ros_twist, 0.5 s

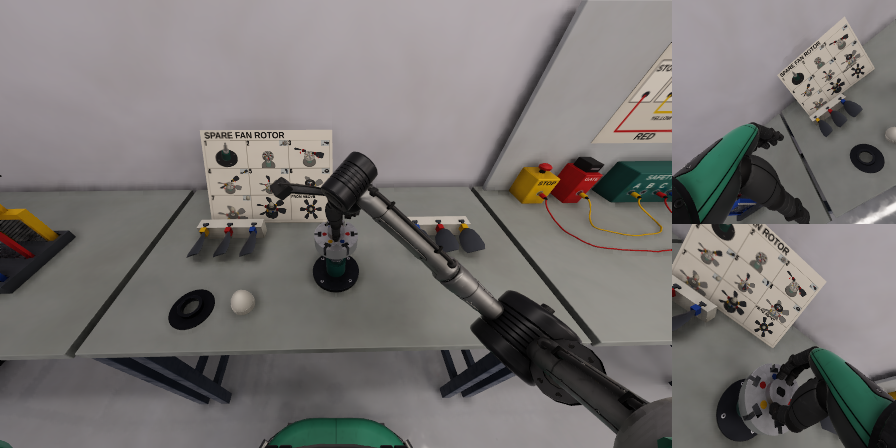R 488 0 172, 0 2 -100, 100 0 0, 32, tips 15 23 124, 24 69 125, 6 70 125, -10 43 55, -22 42 51. L 338 498 371, 0 0 -100, -100 0 0, 96, tips 15 12 123, 21 -106 124, 4 -106 125, -13 -107 122, -28 -104 102. Base. Head 0 39. Camera 118 0 536, 73 0 -69, 0 -100 0

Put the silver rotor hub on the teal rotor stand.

right_twist: {linear: {x: -0.001, y: 0.001, z: -0.025}, angular: {x: 0.00, y: 0.00, z: 0.00}}
right_gripper: {position: 0.017}
right_thumb: {thumb_x: 0.000, thumb_y: 0.000, thumb_z: 0.000}
right_index: {index_x: 0.000, index_y: 0.000, index_z: 0.000}
right_middle: {middle_x: 0.000, middle_y: 0.000, middle_z: 0.000}
right_ring: {ring_x: 0.000, ring_y: 0.000, ring_z: 0.000}
right_little: {little_x: 0.000, little_y: 0.000, little_z: 0.000}
left_twist: {linear: {x: 0.000, y: 0.000, z: 0.000}, angular: {x: 0.00, y: 0.00, z: 0.00}}
left_gripper: {position: 0.096}
left_thumb: {thumb_x: 0.000, thumb_y: 0.000, thumb_z: 0.000}
left_index: {index_x: 0.000, index_y: 0.000, index_z: 0.000}
left_middle: {middle_x: 0.000, middle_y: 0.000, middle_z: 0.000}
left_ring: {ring_x: 0.000, ring_y: 0.000, ring_z: 0.000}
left_little: {little_x: 0.000, little_y: 0.000, little_z: 0.000}
cmd_vel: {linear: {x: 0.000, y: 0.000}, angular: {z: 0.000}}
head: {pan: 0.00, tilt: 0.00}
